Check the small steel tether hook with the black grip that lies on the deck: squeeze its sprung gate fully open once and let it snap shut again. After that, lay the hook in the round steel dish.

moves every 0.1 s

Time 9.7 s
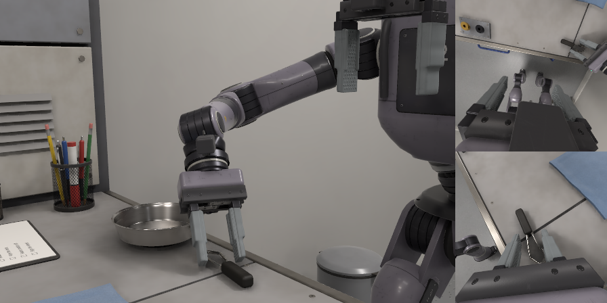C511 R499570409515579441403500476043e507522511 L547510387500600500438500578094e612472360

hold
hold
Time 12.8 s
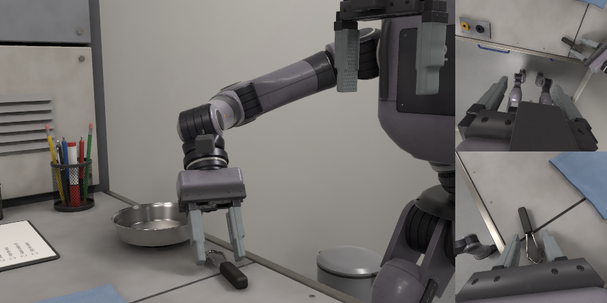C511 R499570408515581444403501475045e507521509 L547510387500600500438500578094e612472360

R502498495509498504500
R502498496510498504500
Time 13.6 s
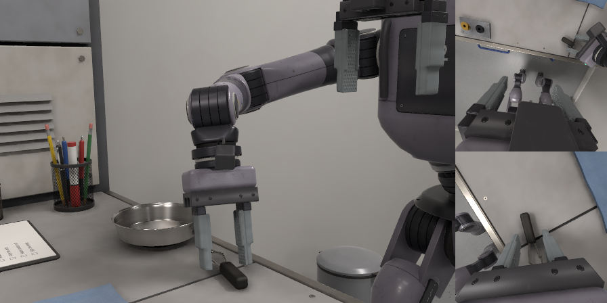C511 R501570404507597477406499467045e509513487 L547510387500600500438500578094e612472360

R503502495512497504500
R502503496511497504500
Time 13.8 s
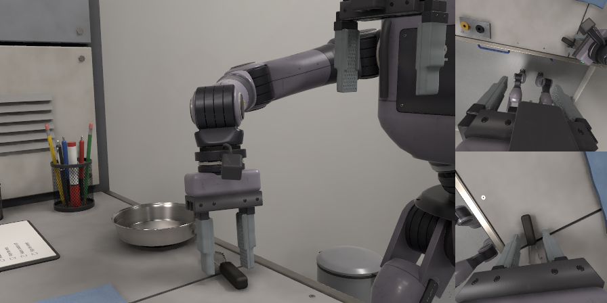C511 R501570403505599487406500465045e512511481 L547510387500600500438500578094e612472360

R501503496510498504500
R501503498508498503500
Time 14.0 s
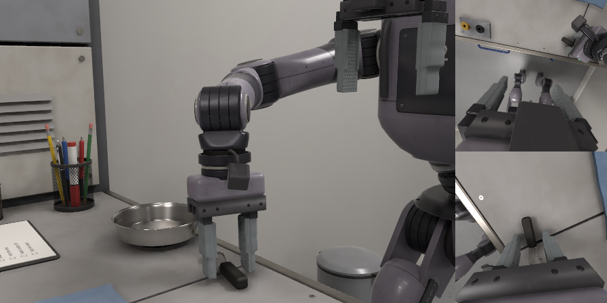C511 R502571402502600494407500463033e515510475 L547510387500600500438500578094e612472360

R501502498505499502500
R500501498503499501500
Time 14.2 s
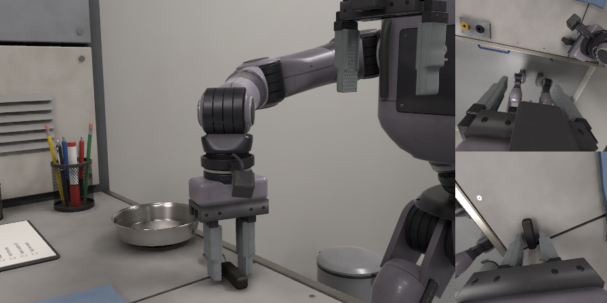C511 R502572402501600499407500462033e517510472 L547510387500600500438500578094e612472360

hold
hold
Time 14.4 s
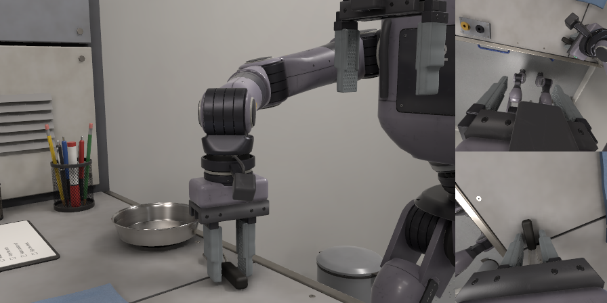C511 R502572401500600500408500462033e518509471 L547510387500600500438500578094e612472360

R501500500
hold
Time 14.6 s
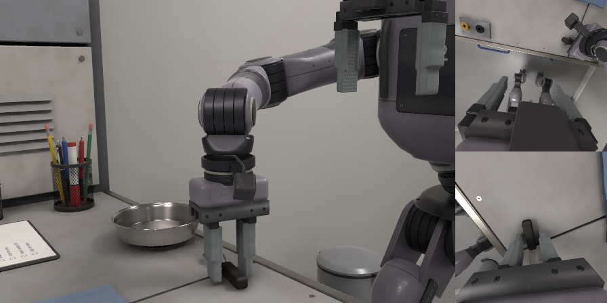C511 R502572401500600500408500462033e518509471 L547510387500600500438500578094e612472360

R500500500500500500494
hold
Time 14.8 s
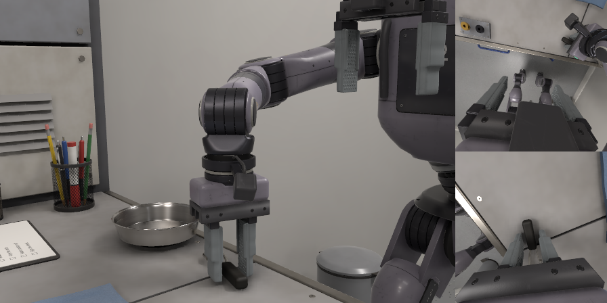C511 R502572401500600500408500462033e518509471 L547510387500600500438500578094e612472360

hold
hold
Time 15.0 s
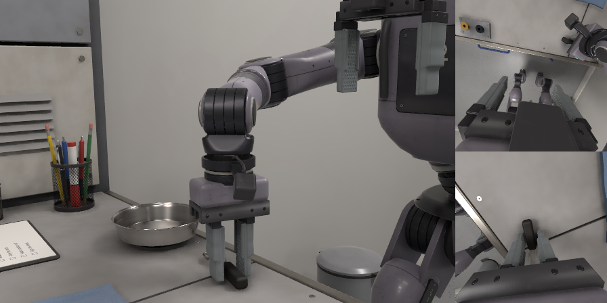C511 R502572401500600500408500462027e518509471 L547510387500600500438500578094e612472360

R500500500500500500494
hold
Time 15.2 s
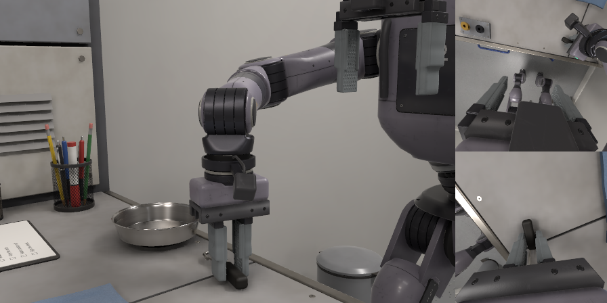C511 R502572401500600500408500462022e518509471 L547510387500600500438500578094e612472360

R500500500500500500494
hold
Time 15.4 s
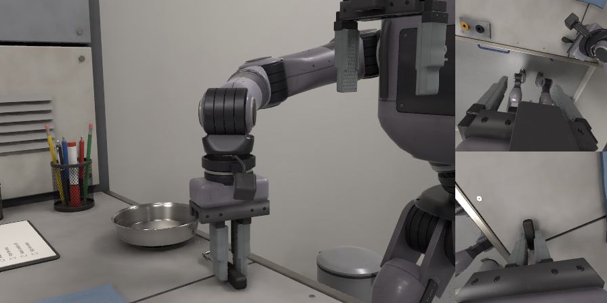C511 R502572401500600500408500462018e518509471 L547510387500600500438500578094e612472360

R500500500500500500494
hold
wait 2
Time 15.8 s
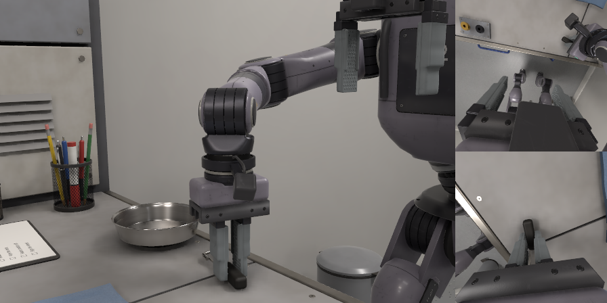C511 R502572401500600500408500462017e518509471 L547510387500600500438500578094e612472360

R500497500
R500493500
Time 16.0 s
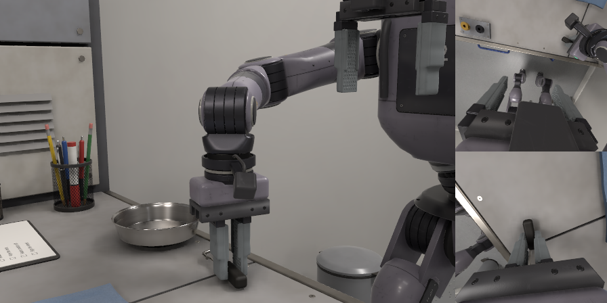C511 R502571401500600500408500461017e517509471 L547510387500600500438500578094e612472360

R500487500
R500482500
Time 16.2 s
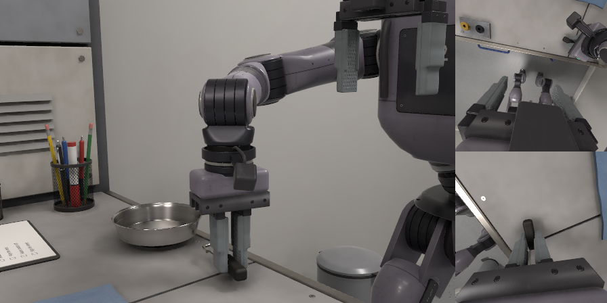C511 R502568401500600500408500461017e517508471 L547510387500600500438500578094e612472360

R499478500
R498476501
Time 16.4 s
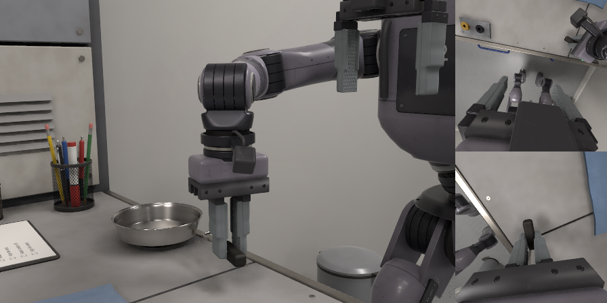C511 R502563401500600500408500462017e516506472 L547510387500600500438500578094e612472360

R498475503
R497475504
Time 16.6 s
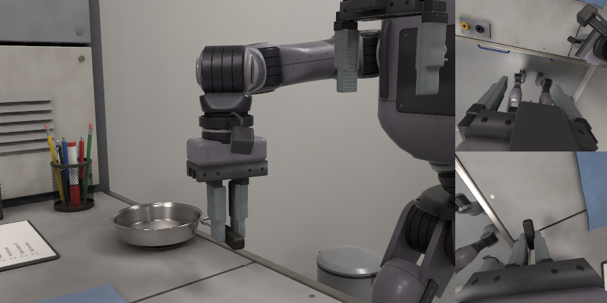C511 R501557402500600500408500462017e515503472 L547510387500600500438500578094e612472360

R497477506
R496481508
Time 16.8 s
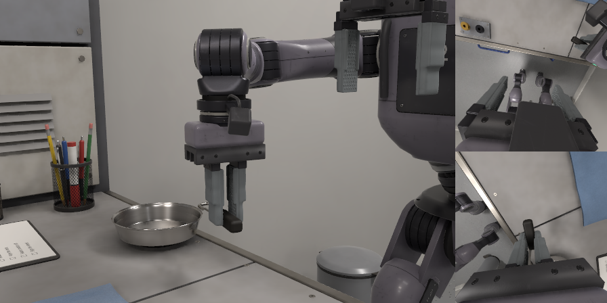C511 R501552403500600500408500461017e514501474 L547510387500600500438500578094e612472360

R492485511
R489487515
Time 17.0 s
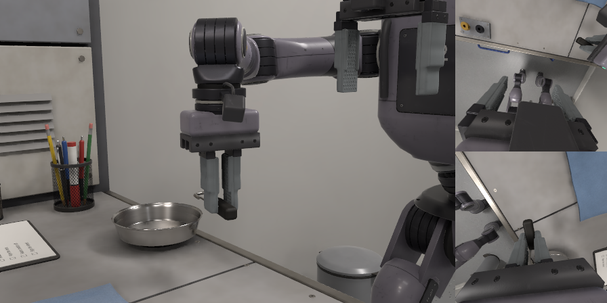C511 R498549406500600500408500462017e513499476 L547510387500600500438500578094e612472360

R486489519
R483491522
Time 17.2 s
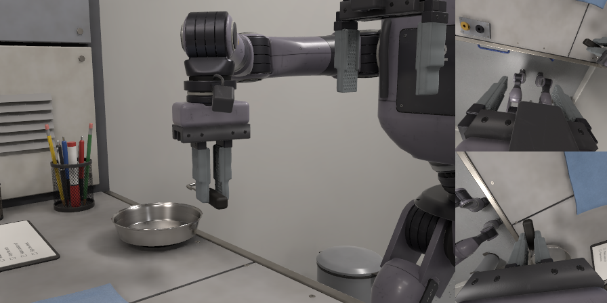C511 R495547411500600500408500461017e511498480 L547510387500600500438500578094e612472360

R481494525
R479497526
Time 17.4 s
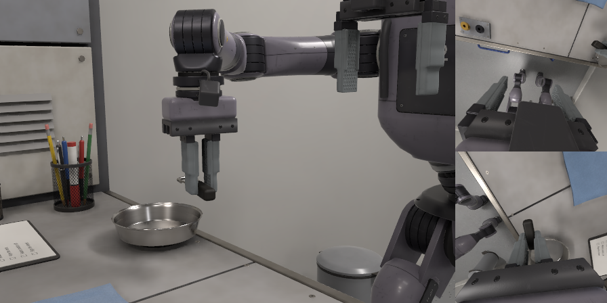C511 R491546416500600500408500462017e508497485 L547510387500600500438500578094e612472360

R478500526
R478502527
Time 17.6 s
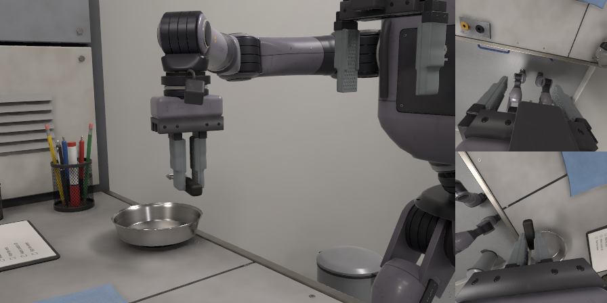C511 R486546422500600500408500461017e506497490 L547510387500600500438500578094e612472360

R479505525
R480507523
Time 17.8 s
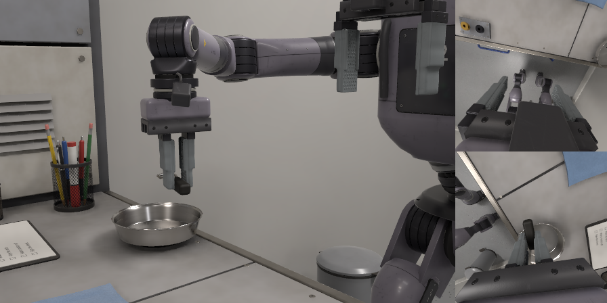C511 R481547427500600500408500461017e505498494 L547510387500600500438500578094e612472360

R482509520
R485510517
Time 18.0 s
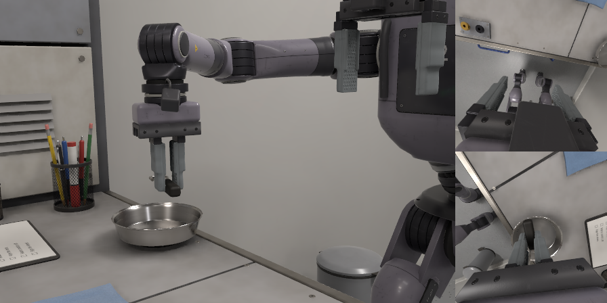C511 R477549432500600500408500461017e504499498 L547510387500600500438500578094e612472360

R489512513
R492514510
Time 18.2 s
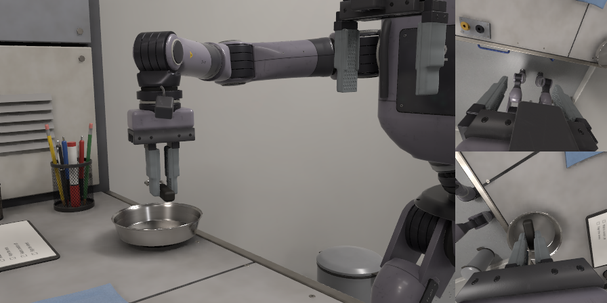C511 R475552434500600500408500461017e503500500 L547510387500600500438500578094e612472360

R496515506
R498515504
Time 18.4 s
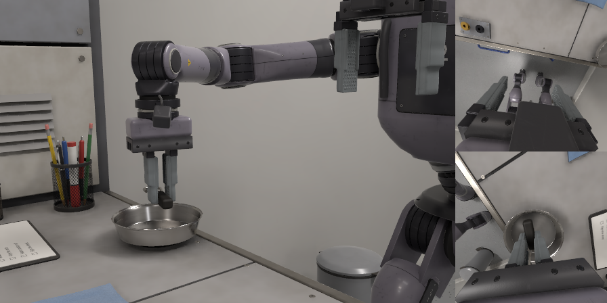C511 R475556436500600500408500462017e503501501 L547510387500600500438500578094e612472360

R499515502
R499514501
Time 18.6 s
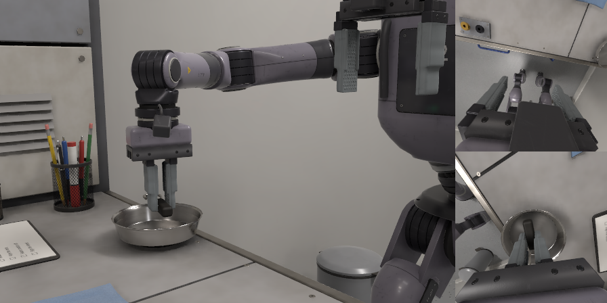C511 R474559436500600500408500462017e503503502 L547510387500600500438500578094e612472360

R500514500
R501512500
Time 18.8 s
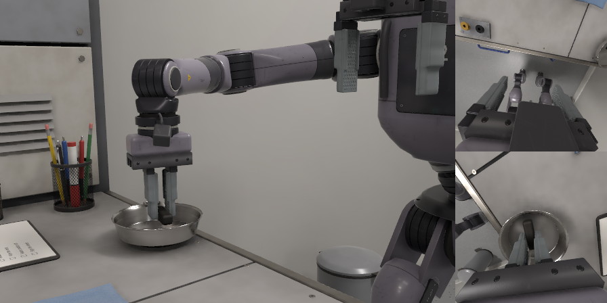C511 R474562436500600500408500462017e503504502 L547510387500600500438500578094e612472360

R500508499
R500505499
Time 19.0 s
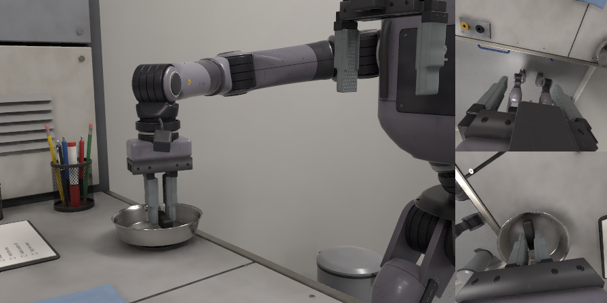C511 R474564436500600500408500462017e504505501 L547510387500600500438500578094e612472360

hold
hold
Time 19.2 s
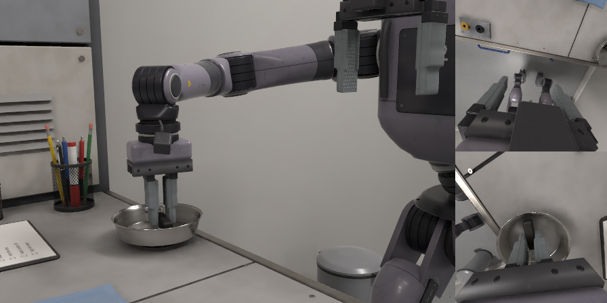C511 R474564436500600500408500462017e504506501 L547510387500600500438500578094e612472360

R500500500
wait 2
R500501500
R499503500
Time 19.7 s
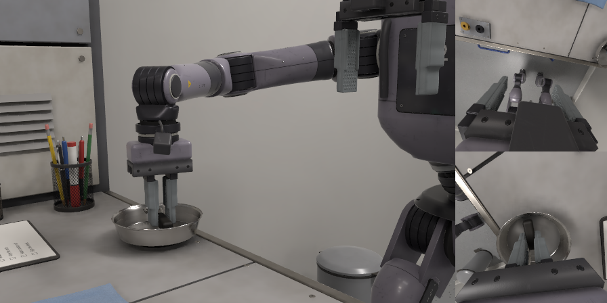C511 R474564436500600500408500462017e504506501 L547510387500600500438500578094e612472360

R499505500
R500507500
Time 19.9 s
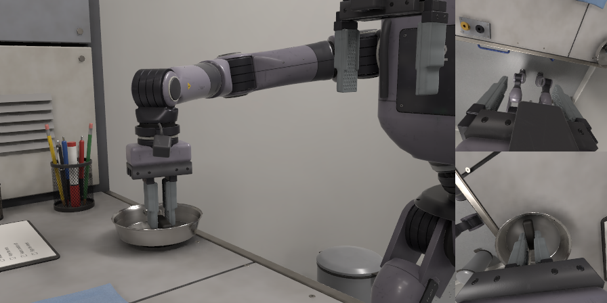C511 R474565436500600500408500461017e504506501 L547510387500600500438500578094e612472360

R500507500
R500506501
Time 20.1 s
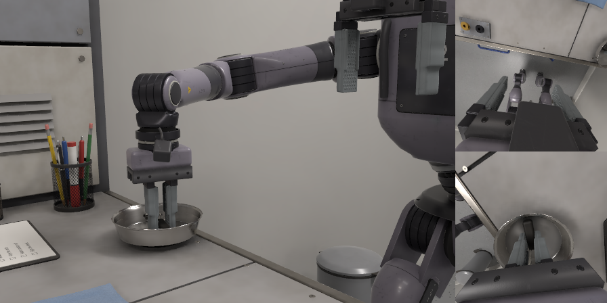C511 R474567436500600500408500461017e504507501 L547510387500600500438500578094e612472360

R500504501
R500502500
